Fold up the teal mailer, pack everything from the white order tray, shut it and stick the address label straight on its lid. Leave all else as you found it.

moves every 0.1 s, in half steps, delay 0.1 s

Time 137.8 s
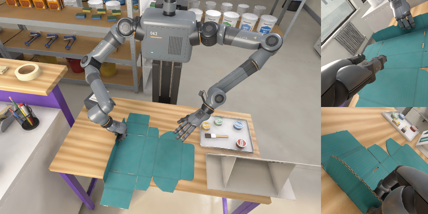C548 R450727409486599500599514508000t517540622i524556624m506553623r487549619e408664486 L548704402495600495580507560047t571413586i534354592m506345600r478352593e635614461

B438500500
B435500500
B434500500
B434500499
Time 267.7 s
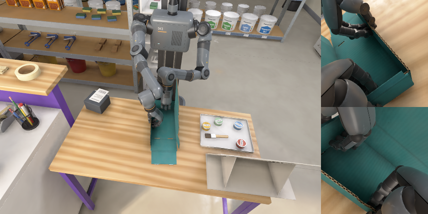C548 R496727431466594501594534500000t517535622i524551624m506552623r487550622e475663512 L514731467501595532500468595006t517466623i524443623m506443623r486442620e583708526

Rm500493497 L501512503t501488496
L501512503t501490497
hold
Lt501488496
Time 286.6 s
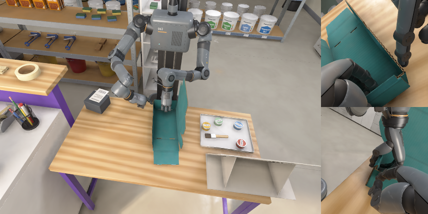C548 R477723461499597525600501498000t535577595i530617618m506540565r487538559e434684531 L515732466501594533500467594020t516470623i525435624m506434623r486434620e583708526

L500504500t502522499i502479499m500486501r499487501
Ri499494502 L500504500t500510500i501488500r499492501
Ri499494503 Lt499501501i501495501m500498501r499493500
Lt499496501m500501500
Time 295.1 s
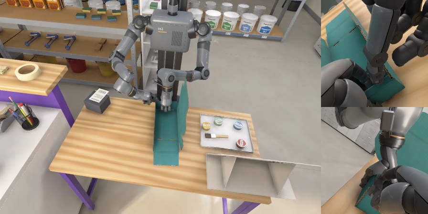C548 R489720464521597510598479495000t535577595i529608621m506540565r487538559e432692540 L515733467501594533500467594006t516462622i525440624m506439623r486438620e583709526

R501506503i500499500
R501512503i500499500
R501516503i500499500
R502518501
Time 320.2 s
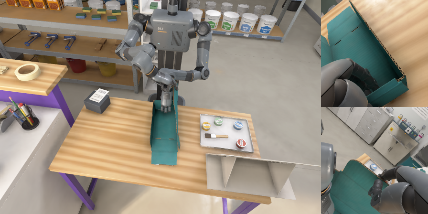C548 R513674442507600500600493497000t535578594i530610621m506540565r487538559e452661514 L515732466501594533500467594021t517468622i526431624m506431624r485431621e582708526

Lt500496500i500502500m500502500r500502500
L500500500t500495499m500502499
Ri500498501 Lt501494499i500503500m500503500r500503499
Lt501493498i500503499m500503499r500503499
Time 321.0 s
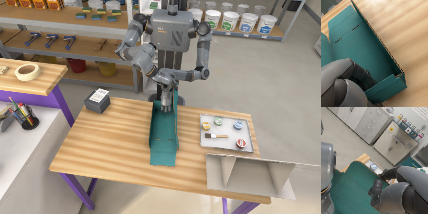C548 R513674442507600500600493497000t535578594i529609621m506540565r487538559e452661514 L515732466501594533500467594009t518462621i525437623m506435623r486434620e582708526

Ri500501500 Lt500492498i500504499m500504499
Lt500491497i500505499
L500502500t501490497m500504499
L500504500t501489496i500506499m500505499
Lt501488495i500506498r500503500
L500506500t502486495i499507498m500506498
hold
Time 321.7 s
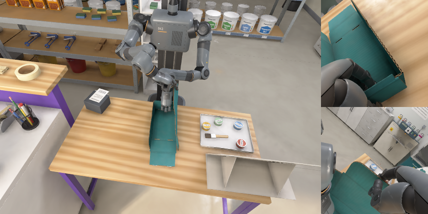C548 R513674442507600500600493497000t535578594i530610621m506540565r487538559e452661514 L515732466501594533500467594007t517461622i525438623m506436624r486436620e582708526

Lt502487495r500504499
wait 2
R527490497 Lt502487496m500505499
R550478497
R543458498
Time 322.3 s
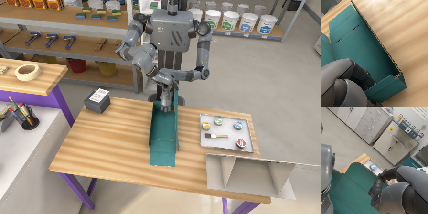C548 R515673442507600500600493496000t535577594i530610621m506540565r487538559e454661513 L515733466501594533500467594006t517461622i525439623m506437624r486436620e583708526

R515448497
R479470499503500499500
R451502501504500500500
R437520500506500501500
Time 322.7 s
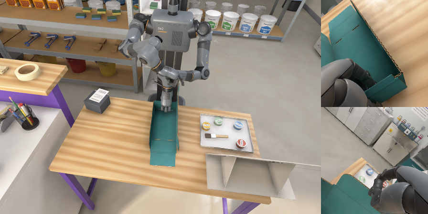C548 R519665442507600500600493497000t535578594i530610621m506540565r487538559e457655512 L515733466501594533500467594006t517461622i525439623m506437624r486437620e582708526

R434520501506500501500
R433522503506500501500
R433524503506500501500
R442532508506500501500
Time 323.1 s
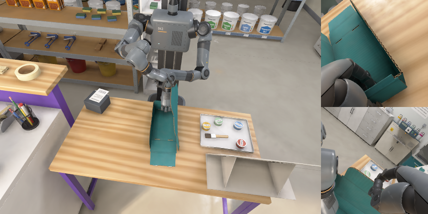C548 R505669442506600505600494496000t535577594i530611620m506540565r487538559e451658514 L515733466501594533500467594006t517461622i525439623m506437624r486437620e583708526

R452542514506500501500
R461552519507500504500i500496501e469526517
R466560522509498505500e471528518
R469564521509498505500i499494503e477532519
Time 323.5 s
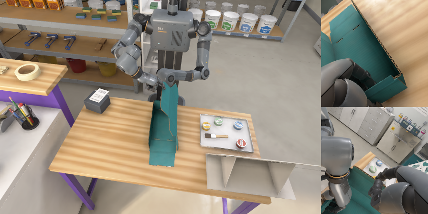C548 R494677445506599509600494496000t535578594i530616618m506540565r487538559e444663517 L515733466502594533499467594006t516461622i525440623m506437624r486437620e582708526

R472564520507498504500e479532520
R471564522507498504500i499493503 Lt503485495
R470566524509498505500i499491504
R468566523509500505500i499489504 L500502500
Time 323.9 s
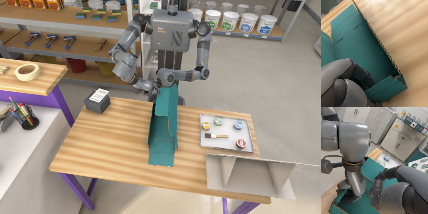C548 R487689450505599514600495496000t535577594i530615618m506540565r487538559e439670522 L515733466502595532499468595006t516461622i525440623m506437624r486437620e582708526

R469564521507500504500
R472556520507498504500i500501500
R473554521507498504500i500504499
R479558520505500503500
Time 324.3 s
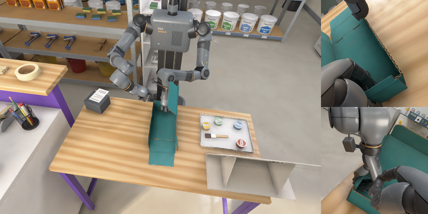C548 R480703455502598520600498496000t535577594i529606622m506540565r487538559e435676526 L515733466501594533500467594006t516461623i525440623m506437624r486437620e583708526

R490564517506500501500i500502499
R499566513
R503564511502500504500
R501540505
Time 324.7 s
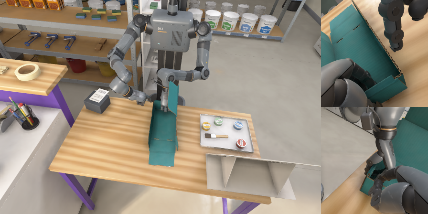C548 R478717459501597524600500497000t535577594i529610621m506540565r487538559e434681530 L514733466501594533500467594006t517461623i525440623m506437624r486437620e583708526

R502512501
hold
hold
R504500500
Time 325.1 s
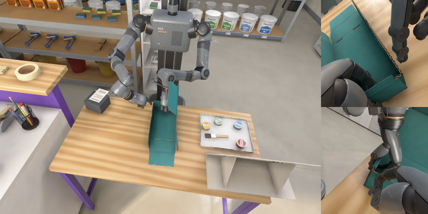C548 R478722460500597524600501496000t535578594i530610621m506540565r487538559e435683531 L515733466501594533500467594006t517461623i525440623m506437624r486437620e583708526

R510500499 L500504500
R513500498
R513500498
R514502499 L500506500
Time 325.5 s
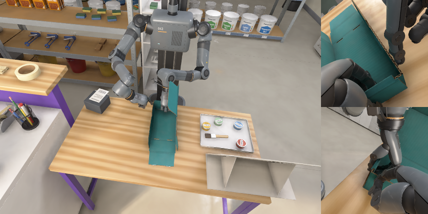C548 R480722460500597524600501496000t535577594i529608621m506540565r487538559e435683531 L514733466501594533500467594006t517461623i525440623m506437624r486437620e583708526

R515502497 L499506502
R515502497i500504498
R515502497 L497508501
R517502499i501505498
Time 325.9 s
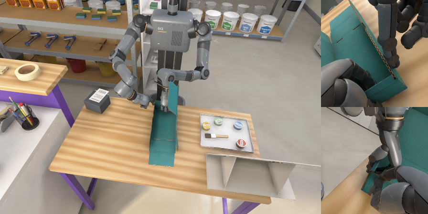C548 R482722460500597524600501496000t535578594i529606622m506540565r487538559e437684530 L514733466501595533500467595006t516461623i525440623m506437624r486437620e583708526

R517502499 Lt504485494r500502500
R515502497i501508497 L497508501
R513504498i501509497
R512504500i501510497
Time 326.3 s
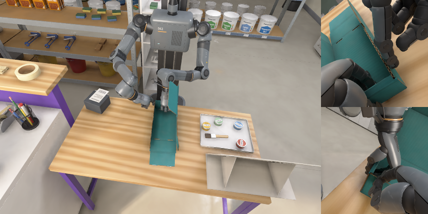C548 R484722460500597524600501496000t535578594i529601623m506540565r487538559e437684530 L514733466501595533499467595006t516461622i525440623m506437624r486437621e583708526

Ri501512496
R509504501i501513496 Lr500503499
R497502501500498500500i502514495
R485500503498498499500i502515495
R478492506496500495500i502516493
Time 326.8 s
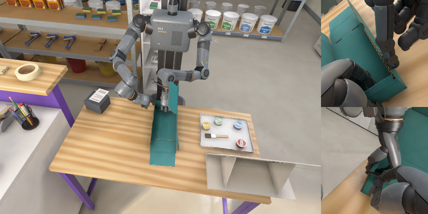C548 R483722460501597524600500497000t535578594i529605622m506540565r487538559e437684530 L515733466501595533499467595006t516461622i525440623m506438624r486437620e582708526

R479484508494502494500i502516493
R488480509493502491500
R499476509492502486500i501506497
R505478508492504486500i500498501
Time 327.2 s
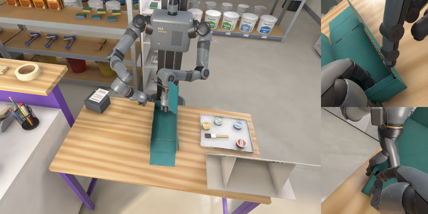C548 R480718462507598519600494496000t535577594i531622615m506540565r487538559e433685534 L514733466501595533500467595006t517461622i525440623m506438624r486437620e582708526

R509484508492504486500i499492504
R517492510493502489500i499490505
R522500510495500492500i499492504
R526504511495500492500
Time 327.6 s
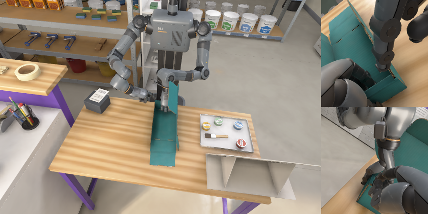C548 R483715464516598513599485494000t535578594i530614619m506540565r487538559e430688538 L514733466501595533500467595006t517461622i525440623m506438624r486437620e582708526

R527506509495500492500
R519516507i500499500
R511524502498500499500
R505518499
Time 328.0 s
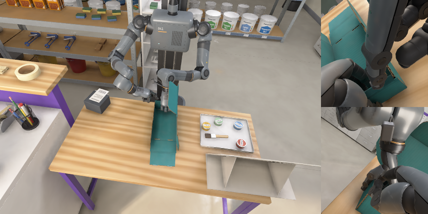C548 R488718465519598510598481495000t535578594i530610621m506540565r487538559e431691541 L514733466501595533500467595006t517461622i525440623m506438624r486437620e582708526

hold
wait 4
R497502498
hold
hold
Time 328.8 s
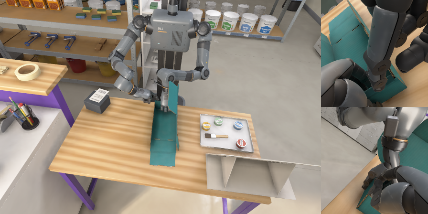C548 R488719465519598510598481495000t535577594i530610621m506540565r487538559e431692541 L514733466501595533500467595006t517461622i525440623m506438624r486437620e582708526

hold
R498506499
R498510499e496498502
R501512498e496498502
R501514498
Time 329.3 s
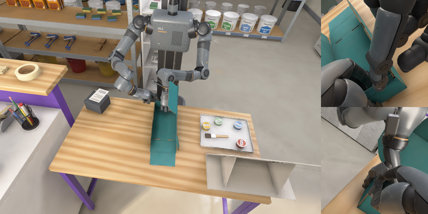C548 R488720465520598509598481495000t535577594i530611620m506540565r487538559e431692541 L514733466501595533500467595006t517461622i525440623m506438624r486437620e582708526

R500516500i500498501
R498518499i500497501
R501520498i500495502
R501522498
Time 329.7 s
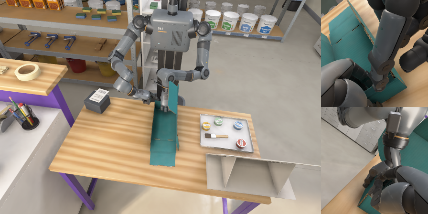C548 R488721465521597509598479495000t535577594i530614619m506540565r487538559e431692542 L514733466501595533500467595006t517461622i525440623m506437624r486437620e582708526

R500526500
R502528501501502505500i499493503
hold
R502522497
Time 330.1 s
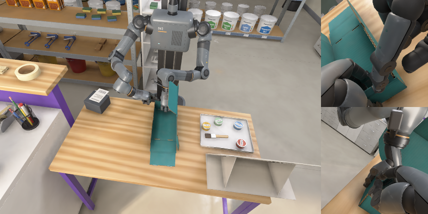C548 R488722466523597509597477495000t535578594i530617617m506540565r487538559e431693542 L514733466501595533500467595006t517461622i525439623m506437624r486437620e582708526

Ri499489504
R502520497i499488505
Ri499487505
R501514498i499486506
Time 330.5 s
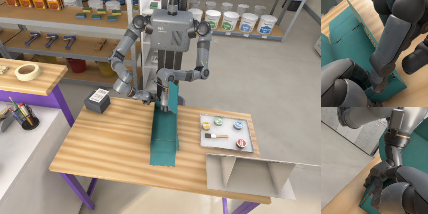C548 R488723466524597509597476496000t535578594i530617617m506540565r487538559e431693542 L514733466501595533500467595006t517461622i525439623m506437624r486437620e582708526

R501506498i498485506
R502502497502502508500i498485506
R502498497i498484506
R501496498i498484505
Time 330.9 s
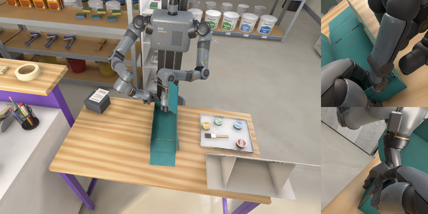C548 R489721466523597510597477495000t535577594i530612620m506540565r487538559e431693542 L514733466501595533500467595006t517461622i525439623m506437624r486437620e582709526

R499492497500502504500i499486504 Lt504485494r499502500
R499494495
R500496493500502500500i499491502
R502504492i499492502 Lr499503499
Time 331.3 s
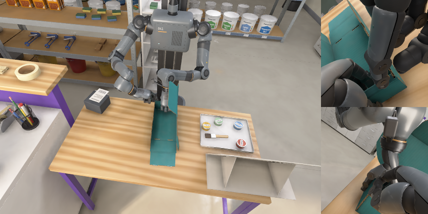C548 R489719465523597509597478495000t535578594i529601623m506540565r487538559e431692541 L514733466501594533500467594006t517461622i525439623m506437624r486437621e582709526

R504510493i500495501
R500516496i500498501
R499522497i500500501
R499528497i500501500
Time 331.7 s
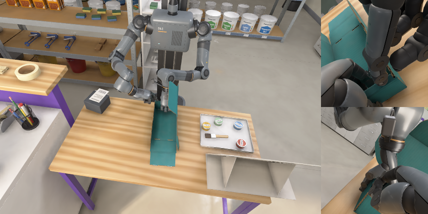C548 R489719464524597509597476495000t535577594i529600624m506540565r487538559e432692541 L514733466501595533500467595006t517461622i525439623m506437624r486437621e582708526

R502532497i500501500
R504536498i500499500
R504536500501500505500i500498500
Ri500498500
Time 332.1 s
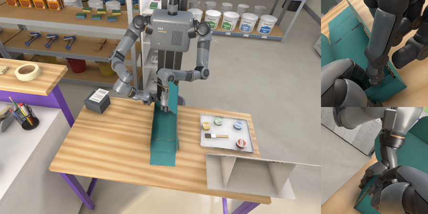C548 R489722463526596509596474494000t535578594i530610621m506540565r487538559e432693541 L514733466501595533500467595006t517461622i525439623m506437624r486437621e582708526

hold
Ri499494502
Ri499493503
R505520503i499491504
R505522503i499490504
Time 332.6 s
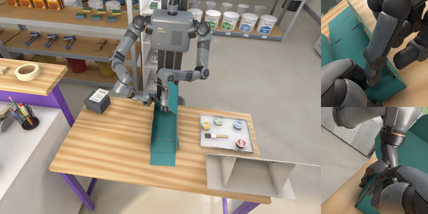C548 R489723463527596509596473494000t535578594i530615618m506540565r487538559e433694541 L514733466501595533500467595006t517461622i525439623m506437624r486437621e582709526

R506522506i499488505
R504524505i499489504
R504524505i499488505
R504524505i498485506
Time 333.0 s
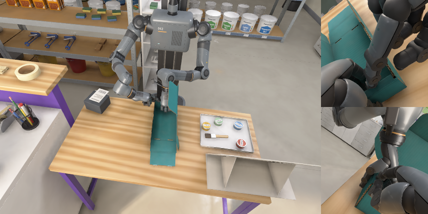C548 R489723463528596509596473493000t535577594i530617618m506540565r487538559e433694542 L514733466501595533500467595006t517461622i525439623m506437624r486437621e582709526

Ri498483506
hold
hold
hold
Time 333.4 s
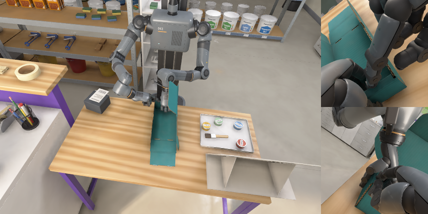C548 R489724463528596509596472493000t535578594i530617618m506540565r487538559e433694542 L514733466501595533500467595006t517461622i525439623m506437624r486437621e582709526

Ri498482506 Lt503487496i500505499r499503499
Ri498481506 Lt503489496i500504499m500504499r499502499
Ri498480507 Lt503490497i500503499r499502499
Ri498479507 Lt503491497i500503499m500503499r499502500
Ri498478507 Lt502492497i500503499r499502500
Ri498477507 Lt502493498r499502500
Ri498476507 Li500502500
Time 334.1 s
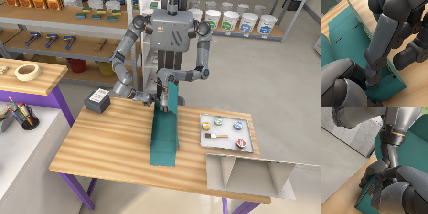C548 R490723463529595509596472493000t535577594i530615618m506540565r487538559e433694542 L514733466501595533500467595007t517461622i525439623m506437624r486436621e582709526

Ri497475507
Ri497474507 Lt502493498
Ri497473507
R501526505i497472507 Lm500503499
Ri497472507 Lt502494498
R499530506i497471507
R499532506i497471506
Ri497470506
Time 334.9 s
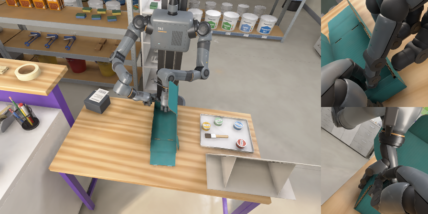C548 R490723464529595508596472493000t535577594i530613619m506540565r487538559e433694542 L514733466501595533500467595008t518462622i525438624m506437624r486436621e582709526

R499534506i497469506
R499536506i497469506
Ri497468506
hold
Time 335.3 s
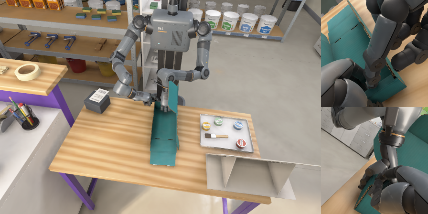C548 R490723464530595508595471493000t535577594i530613619m506540565r487538559e433694542 L514733467501595533500467595008t518462622i525438624m506436625r486436621e582709526

R497534505i497467506
hold
Ri497466506
hold
R497532505i497465506 Lt500494498r500503499
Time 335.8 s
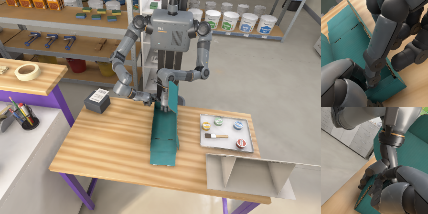C548 R490723464530595508595471493000t535578594i530613620m506540565r487538559e433695542 L514733467501595533500467595008t518462622i525438624m506436625r486436621e582709526

R497524505
R496514507i497464506
R494508506
R494502503
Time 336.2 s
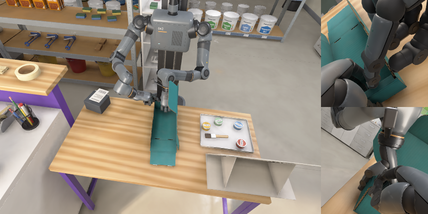C548 R491722464528595509596472493000t535578594i529608622m506540565r487538559e433694542 L514733467501595533500467595008t517462622i525438624m506436625r486436621e582709526

R494496503
R493494500i497473502
R491494495500498512500i498479501
R488494488500498512500i499485500
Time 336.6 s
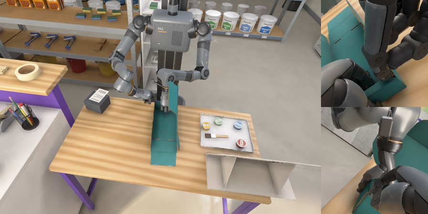C548 R490719464525596509597475494000t535577595i527588626m506540565r487538559e432693541 L514733467501594533500467594008t517462622i525438624m506437624r486437621e582709526

R488492486500498512500i499493500
R489484487501498510500i501508500
R493482489500498507500i502516498
R493482489500498507500i502519497
